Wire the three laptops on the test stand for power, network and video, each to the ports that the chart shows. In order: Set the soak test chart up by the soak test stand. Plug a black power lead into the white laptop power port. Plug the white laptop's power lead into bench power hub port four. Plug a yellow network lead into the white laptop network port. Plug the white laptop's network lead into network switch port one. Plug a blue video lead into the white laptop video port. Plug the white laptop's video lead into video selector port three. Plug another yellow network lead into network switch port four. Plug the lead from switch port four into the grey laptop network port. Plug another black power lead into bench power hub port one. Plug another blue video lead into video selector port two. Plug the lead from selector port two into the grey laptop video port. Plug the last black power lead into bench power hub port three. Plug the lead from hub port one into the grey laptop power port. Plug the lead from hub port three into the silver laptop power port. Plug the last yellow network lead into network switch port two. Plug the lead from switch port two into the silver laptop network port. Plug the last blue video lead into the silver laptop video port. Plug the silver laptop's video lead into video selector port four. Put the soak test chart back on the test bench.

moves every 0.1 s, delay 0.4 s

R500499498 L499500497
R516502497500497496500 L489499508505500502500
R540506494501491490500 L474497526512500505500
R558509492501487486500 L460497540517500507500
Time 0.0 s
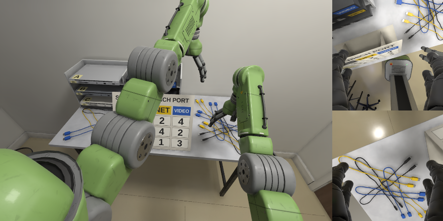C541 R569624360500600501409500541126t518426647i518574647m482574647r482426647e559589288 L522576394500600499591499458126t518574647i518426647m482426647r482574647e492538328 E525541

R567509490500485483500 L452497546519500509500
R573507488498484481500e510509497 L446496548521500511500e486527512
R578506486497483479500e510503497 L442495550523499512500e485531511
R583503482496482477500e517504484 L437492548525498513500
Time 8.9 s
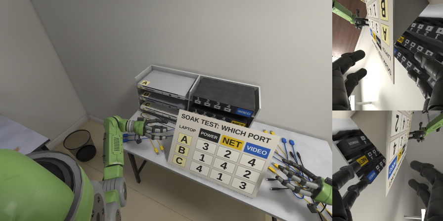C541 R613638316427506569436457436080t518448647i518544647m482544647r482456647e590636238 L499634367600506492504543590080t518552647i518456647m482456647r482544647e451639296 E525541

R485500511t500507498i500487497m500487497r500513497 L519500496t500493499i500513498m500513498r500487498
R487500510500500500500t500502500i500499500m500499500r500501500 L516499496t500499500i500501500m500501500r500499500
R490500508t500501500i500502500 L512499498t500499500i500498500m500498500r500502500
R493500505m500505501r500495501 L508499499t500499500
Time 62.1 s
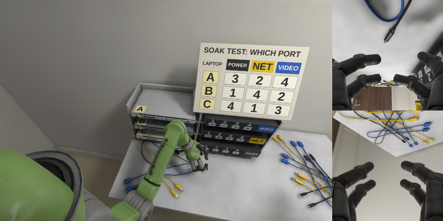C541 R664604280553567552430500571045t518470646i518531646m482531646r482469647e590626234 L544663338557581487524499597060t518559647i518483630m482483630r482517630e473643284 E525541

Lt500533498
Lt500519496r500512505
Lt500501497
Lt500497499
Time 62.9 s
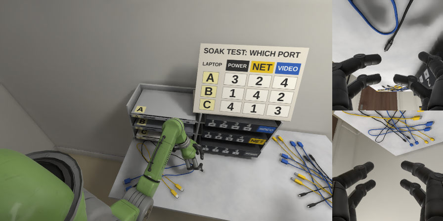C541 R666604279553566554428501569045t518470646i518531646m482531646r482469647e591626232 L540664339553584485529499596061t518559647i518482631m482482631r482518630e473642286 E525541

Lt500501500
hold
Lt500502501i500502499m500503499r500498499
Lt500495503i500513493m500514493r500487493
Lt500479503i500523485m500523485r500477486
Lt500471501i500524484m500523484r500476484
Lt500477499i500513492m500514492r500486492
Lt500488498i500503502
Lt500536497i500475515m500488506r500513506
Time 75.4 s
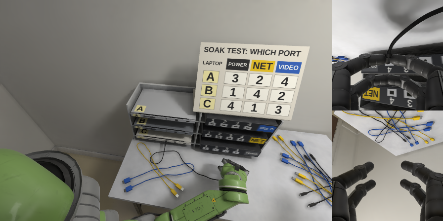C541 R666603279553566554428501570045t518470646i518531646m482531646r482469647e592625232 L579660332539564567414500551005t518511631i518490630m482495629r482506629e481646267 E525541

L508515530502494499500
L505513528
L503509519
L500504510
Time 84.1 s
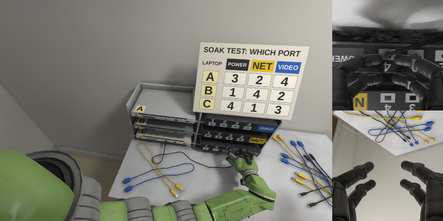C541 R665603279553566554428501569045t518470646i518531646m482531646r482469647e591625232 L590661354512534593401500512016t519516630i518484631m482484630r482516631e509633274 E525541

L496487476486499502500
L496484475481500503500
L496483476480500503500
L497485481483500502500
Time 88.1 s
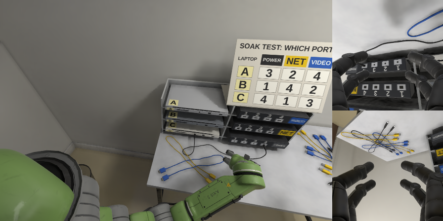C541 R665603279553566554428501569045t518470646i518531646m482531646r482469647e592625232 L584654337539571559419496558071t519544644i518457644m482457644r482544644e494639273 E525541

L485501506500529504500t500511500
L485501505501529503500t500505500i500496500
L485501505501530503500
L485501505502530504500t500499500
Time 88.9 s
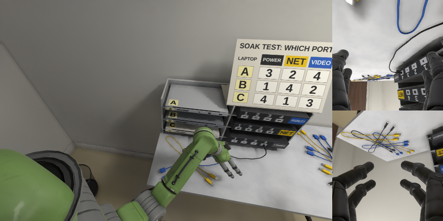C541 R666603279553566554428501569045t518470646i518531646m482531646r482469647e592625232 L574656340563577512494490599126t518575647i518426647m482426647r482574647e483640282 E525541

L485500504503525502500
L488500503502519502500
L492500502501512501500
L496500500
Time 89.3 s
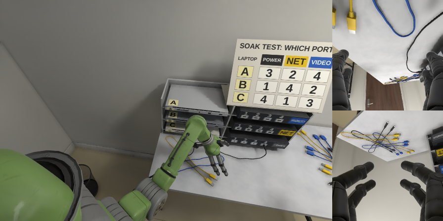C541 R665603279553566554428501569045t518470646i518531646m482531646r482469647e592625232 L567657341560579488536487592126t518574647i518426647m482426647r482574647e484636291 E525541

L498500499500502500500
hold
hold
L501504498498500498500
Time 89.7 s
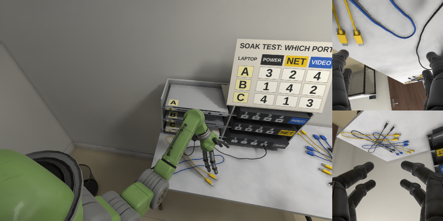C541 R665603279553566554428501569045t518470646i518531646m482531646r482469647e592625232 L563657341554581476557485581126t518574647i518426647m482426647r482574647e486632297 E525541

L503510496496501495500
L505516495494502492500
L505520494493503491500
L503519495495502493500
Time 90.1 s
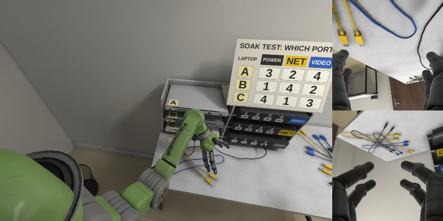C541 R665603279553566554428501569045t518470646i518531646m482531646r482469647e592625232 L563657341554580475559485580126t518574647i518426647m482426647r482574647e486632298 E525541

L501516496498501496500
L500513498499500498500
L500511499
L500508499
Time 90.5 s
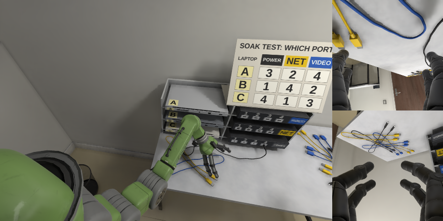C541 R665603279553566554428501569045t518470646i518531646m482531646r482469647e592625232 L565663339560573467560486579126t518574647i518426647m482426647r482574647e485634298 E525541

L500505500
hold
hold
L502500504i500501500
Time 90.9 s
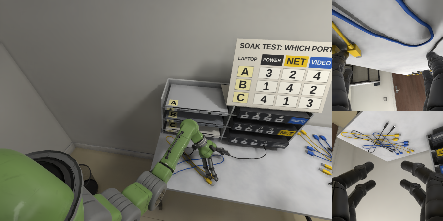C541 R666603279553566554428501569045t518470646i518531646m482531646r482469647e592625232 L566670338562570465560486579126t518574647i518426647m482426647r482574647e484635297 E525541

L506500509
L508499511
L508499512i500503501
L507499511
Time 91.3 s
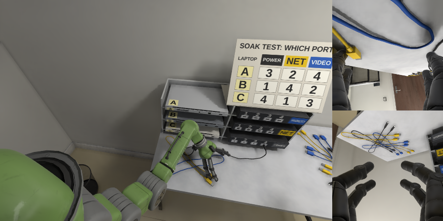C541 R666603279553566554428501569045t518470646i518531646m482531646r482469647e592625232 L567671339562570465560486579126t518574647i518425646m482426647r482574647e484635297 E525541

L506498509
L503495505
L500492501
L497487498501500500500i500500501
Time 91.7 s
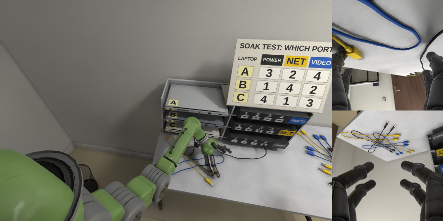C541 R666603279553566554428501569045t518470646i518531646m482531646r482469647e592625232 L570671344562570464560486579126t518574647i518425646m482426647r482574647e487632302 E525541

L494484496501500502500i500499500
L488486493500500506500
L483491490500499509500
L478494488501499512500
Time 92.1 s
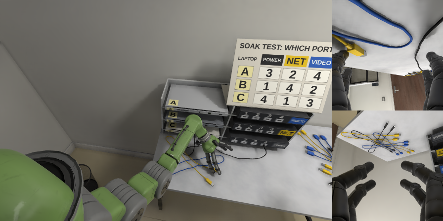C541 R665603279553566554428501569045t518470646i518531646m482531646r482469647e592625232 L572669345562570465560486579126t518574647i518427647m482426647r482574647e489630304 E525541

L476496488501500513500
L480497490500500511500
L485498492500501508500
L492498496500501505500
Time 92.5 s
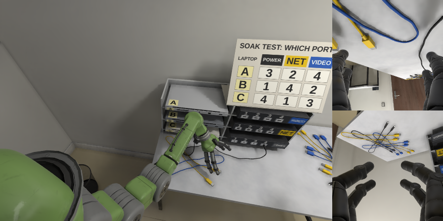C541 R665603279553566554428501569045t518470646i518531646m482531646r482469647e592625232 L568664343557575466560490579126t518574647i518426647m482426647r482574647e488630302 E525541

L497499498
hold
hold
L499501499499499499500t500498500i500503500m500503500r500497500
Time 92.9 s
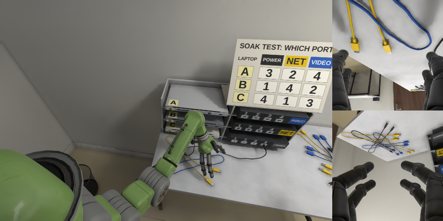C541 R666603279553566554428501569045t518470646i518531646m482531646r482469647e592625232 L559663339544583468561498579126t518574647i518426647m482426647r482574647e487631299 E525541

L500502498498497497500t500492500i500509500m500509500r500492500
L502504497497496496500t500489500i500512500m500511500r500489500
L503505497496495495500t500490499i500511499m500510499r500490499
L503505497496494494500t500493499i500511499m500510499r500490499
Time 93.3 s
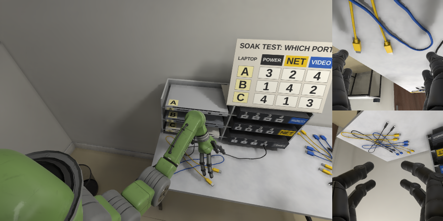C541 R665603279553566554428501569045t518470646i518531646m482531646r482469647e592625232 L559663338544584467561499579126t518574647i518426647m482426647r482574647e487630299 E525541

L502505497497494494500t500494500i500511500m500511500r500490500
L502506497497494494500t500494500i500512500m500512500r500488500
L503506497496493494500t500494500i500513498m500512499r500488500
L503506497496493493500t500493500i500512494m500512495r500489496
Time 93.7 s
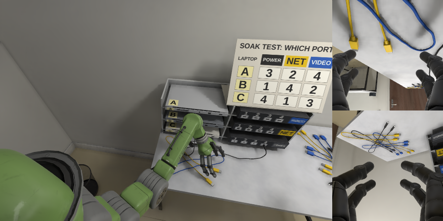C541 R665603279553566554428501569045t518470646i518531646m482531646r482469647e592625232 L561665338551579466556500583104t518561647i518440647m482439647r482560647e485632298 E525541

L502506497497494493500t500492500i500513487m500512489r500488490
L503506497498494493500t500491499i500512487m500513486r500487485
L503506498497494494500t500491495i500511491m500511489r500489488
L503506498497494494500t500491491i500510496m500510495r500490494
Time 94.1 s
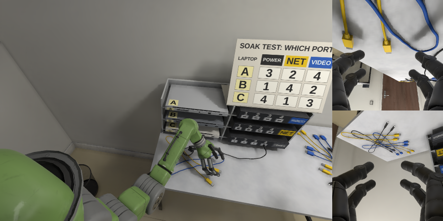C541 R666603279553566554428501569045t518470646i518531646m482531646r482469647e592625232 L563668337560573467547500588081t518553647i518456645m482454646r482546647e482636295 E525541

L502507498498495494500t500491488i500509499m500509498r500490498
L501510498499496496500t500489489m500505500r500494500
L500512498t500491493i500505500m500505500r500495500
L500511498500499499500t500492497m500504500r500496500
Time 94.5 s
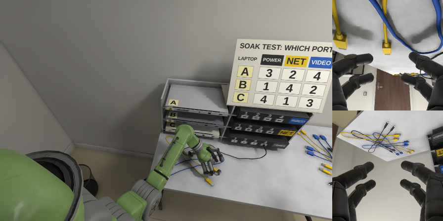C541 R666603279553566554428501569045t518470646i518531646m482531646r482469647e592625232 L565670336569565470540500592053t518541643i518471631m482471631r482530632e479639291 E525541

L500508499t500492500
Lt500494500
L498505497t500498499i500504498m500504498r500496498
Lt500492496i500512494m500512494r500488494
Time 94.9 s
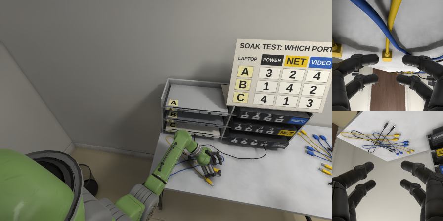C541 R666603279553566554428501569045t518470646i518531646m482531646r482469647e592625232 L566675336574562472535500594033t518528631i518480631m482478631r482522631e477641288 E525541

Lt500494498i500507497m500506497r500494497
Lt500489497i500510495m500510495r500489495
Lt500497503i500492504m500493504r500508504
Lr500509504
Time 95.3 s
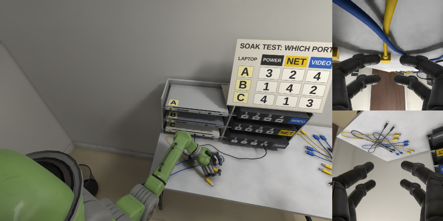C541 R666603279553566554428501569045t518470646i518531646m482531646r482469647e592625232 L566675336574561473535498594028t518525630i518481630m482481630r482519630e477642288 E525541

Li500489504m500491504
Lt501500502i500496501
Lt501500502i500499500
Lt501500502
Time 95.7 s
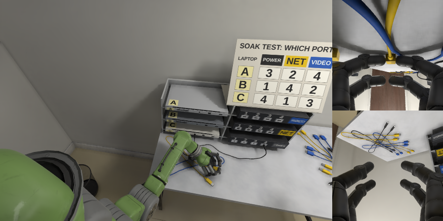C541 R666603279553566554428501569045t518470646i518531646m482531646r482469647e592625232 L566675336574561473535498594013t518519628i518489627m482490626r482510627e477642288 E525541

L500504497
L502503496t500500502
L503503496
L502504496
R499499499 L501505497
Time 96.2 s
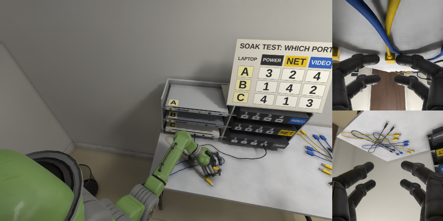C541 R666603279553566554428501569045t518470646i518531646m482531646r482469647e592625232 L566675336574561474535498594023t519519630i518480631m482481630r482519630e477642288 E525541

Lt500502503
hold
Lt500503503
hold
